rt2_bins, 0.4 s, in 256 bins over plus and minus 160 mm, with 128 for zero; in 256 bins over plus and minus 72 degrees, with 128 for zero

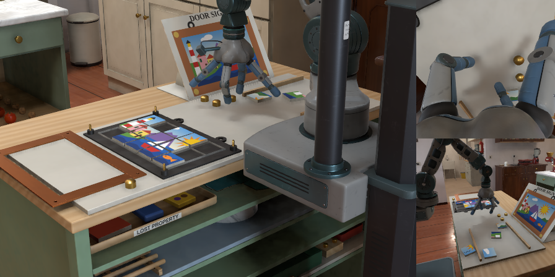R 525 -117 875, -1 1 -100, 46 -89 -1, 68, tips 0 -44 157, 124 0 138, 0 43 158, -124 0 138. Base. Camera -838 1086 1493, 72 -58 -38, -64 -77 -2

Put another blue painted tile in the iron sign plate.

0 155 52 127 128 127 90 147 128 128 128 128 128 128 128 128 128 128 128 128 128 128 128
